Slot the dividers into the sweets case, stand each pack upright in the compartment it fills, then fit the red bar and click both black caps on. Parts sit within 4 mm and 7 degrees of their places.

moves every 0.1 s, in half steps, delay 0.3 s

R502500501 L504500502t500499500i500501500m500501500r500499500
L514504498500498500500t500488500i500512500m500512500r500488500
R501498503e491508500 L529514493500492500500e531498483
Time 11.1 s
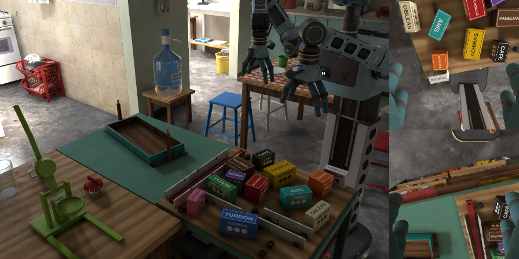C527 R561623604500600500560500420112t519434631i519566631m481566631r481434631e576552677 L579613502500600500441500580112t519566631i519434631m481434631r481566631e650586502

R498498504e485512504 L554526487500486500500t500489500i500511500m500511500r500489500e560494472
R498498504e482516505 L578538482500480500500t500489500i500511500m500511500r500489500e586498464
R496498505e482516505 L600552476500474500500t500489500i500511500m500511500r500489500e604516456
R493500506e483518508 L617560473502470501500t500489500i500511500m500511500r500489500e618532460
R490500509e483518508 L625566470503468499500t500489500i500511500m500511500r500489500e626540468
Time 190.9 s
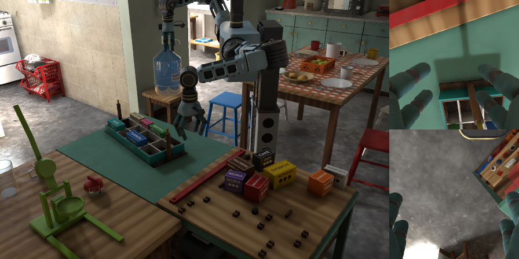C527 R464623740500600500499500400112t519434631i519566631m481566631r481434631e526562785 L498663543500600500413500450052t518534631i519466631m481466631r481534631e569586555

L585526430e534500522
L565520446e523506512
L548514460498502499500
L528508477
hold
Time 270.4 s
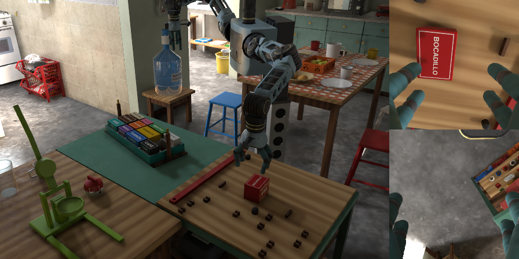C527 R472623746500600500517500401112t519434631i519566631m481566631r481434631e525562801 L545670503499600501416499555073t519545631i519456631m481456631r481544631e580599570

L503500499499502497500
hold
hold
hold
hold
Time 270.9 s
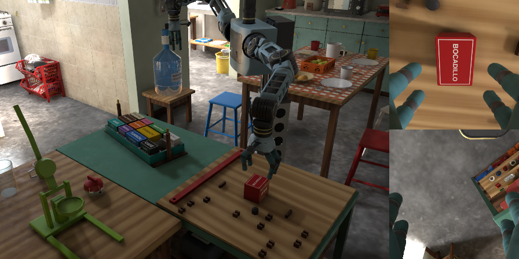C527 R471623746500600500517500401112t519434631i519566631m481566631r481434631e525562801 L548670500500600501419500559073t519545631i519456631m481456631r481544631e578602569

hold
L502498505
hold
L502498505
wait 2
L502512505
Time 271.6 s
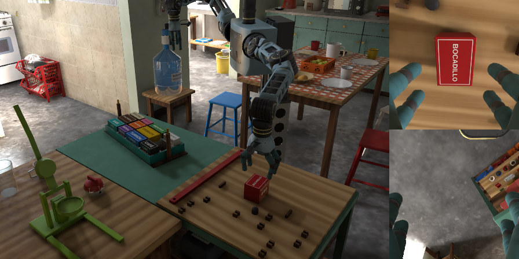C527 R471623746500600500517500401112t519434631i519566631m481566631r481434631e525562801 L548671500500600500419500559073t519545631i519456631m481456631r481544631e578601569

L502528505
L502544505
L501550503497500501500
L501544503
L502532501
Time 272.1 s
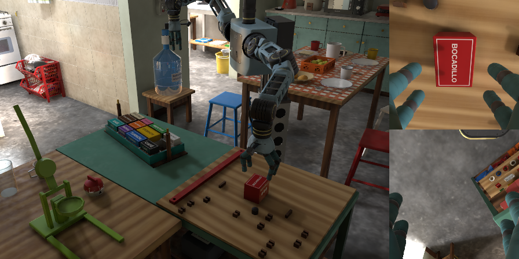C527 R472623746500600500517500401112t519434631i519566631m481566631r481434631e525562801 L548675501500600501419500559073t519545631i519456631m481456631r481544631e578602569

L501518503500500500500
hold
hold
hold
Lt500493500i500506500m500506500r500494500
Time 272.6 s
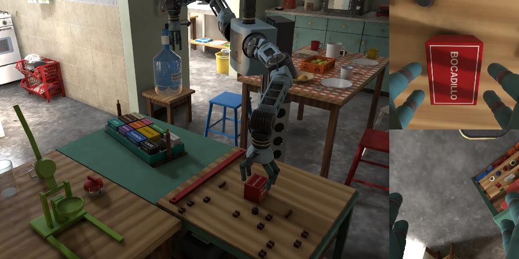C527 R472623746500600500517500401112t519434631i519566631m481566631r481434631e525562801 L548682501500600500419500559073t519545631i519456631m481456631r481544631e576606569

Lt500487500i500512500m500512500r500488500
Lt500488500i500512500m500512500r500488500
Lt500499500i500502500m500502500r500498500
Lt500495499i500509499m500509499r500492499
Lt500487498i500519497m500519497r500482497
Lt500481496i500528493m500528493r500472493
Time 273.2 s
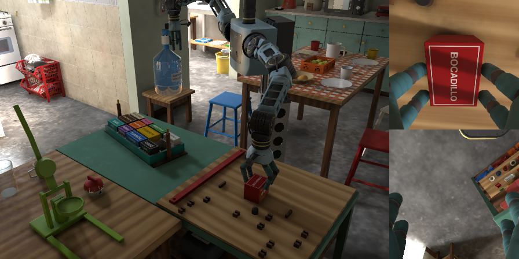C527 R471623746500600500517500401112t519434631i519566631m481566631r481434631e525562801 L548682501500600500419500559056t519536631i519464631m481464631r481536631e576606569

hold
L503494503
L499476506500502500500r500475493
L493456510500506500500t500484497
L476442524497516501500
L457440544497528501500
